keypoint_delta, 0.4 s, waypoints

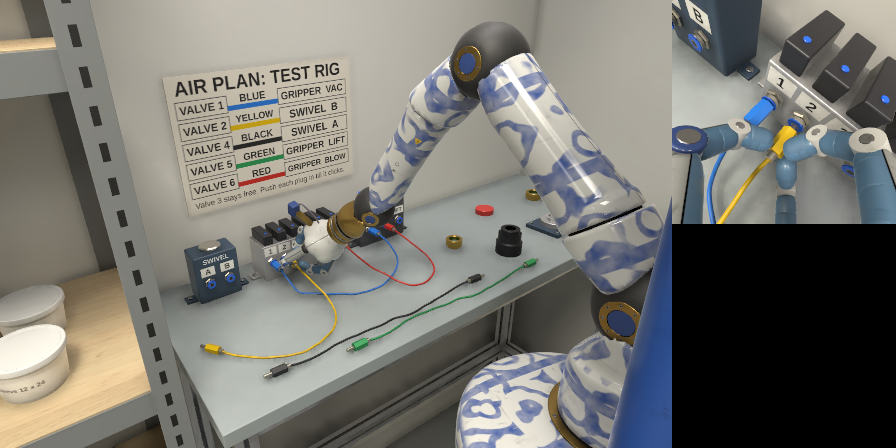R -115 484 887, -67 63 40, 61 15 77, 14, tips 0 -19 132, 7 4 127, -14 11 133. Base. Camera 532, -2 41 91, 100 5 0

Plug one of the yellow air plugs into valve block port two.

R500500500497500495504501505t500500500i507504504m499499499 B500500500
